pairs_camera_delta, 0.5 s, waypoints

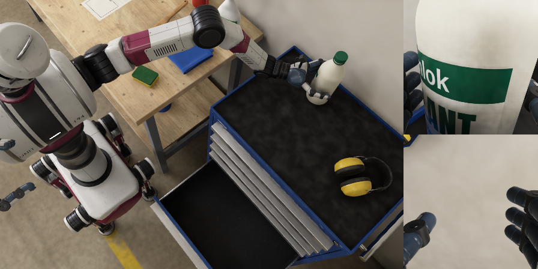R -366 65 643, 87 -40 27, -36 -91 -21, 74, tips 0 -47 145, 23 45 147, 0 45 147, -23 45 147. L 455 -188 1179, 96 27 -12, -30 87 -39, 104, tips 0 62 145, 23 -60 147, 0 -60 147, -23 -60 147. Camera 2048, 1 -41 -91

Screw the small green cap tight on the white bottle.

R: position x=+0 y=+1 z=+0 rotation rx=+0.3 ry=-0.1 rz=+0.1 grip=+1 thumb thumb_x=+0 thumb_y=+0 thumb_z=+0 index index_x=+0 index_y=+0 index_z=+0 middle middle_x=+0 middle_y=+0 middle_z=+0 ring ring_x=+0 ring_y=+0 ring_z=+0 | L: position x=+1 y=+1 z=+0 rotation rx=+0.0 ry=-0.1 rz=+0.1 grip=-10 thumb thumb_x=+0 thumb_y=-6 thumb_z=+0 index index_x=+0 index_y=+5 index_z=+0 middle middle_x=+0 middle_y=+4 middle_z=+0 ring ring_x=+0 ring_y=+5 ring_z=+0
